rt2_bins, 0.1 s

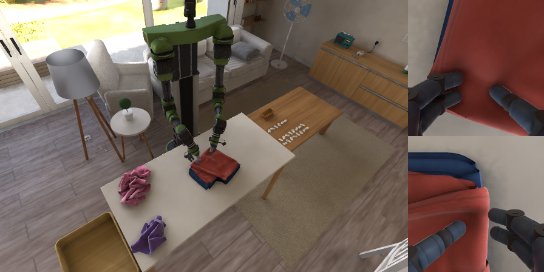R 500 -241 854, 10 4 -99, -92 -39 -11, 25, tips 0 -20 143, 12 22 145, -12 23 145. L 475 -74 837, 2 -9 -100, 63 -77 8, 30, tips 0 24 145, 12 -23 147, -12 -23 146. Base. Camera 1282 -689 2140, -56 36 -75, 50 87 5

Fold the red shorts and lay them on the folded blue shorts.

0 128 128 124 128 128 128 200 128 120 130 128 133 129 128 132 129 128 128 128 128 128 128 188 128 128 128 128 128 128 128 128 128 128 128 128
